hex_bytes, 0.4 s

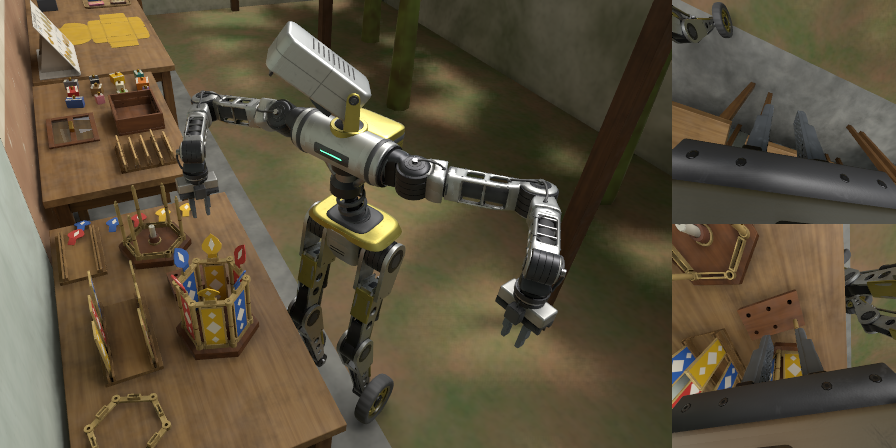R -352 985 1239, 0 100 0, 91 0 41, 29. L 431 891 732, 0 100 0, 59 0 -81, 27. Base. Camera 1233, 3 63 77, 100 -5 0

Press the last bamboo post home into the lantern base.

5898CB8B2800800800BC9800800800800800800C07800800800
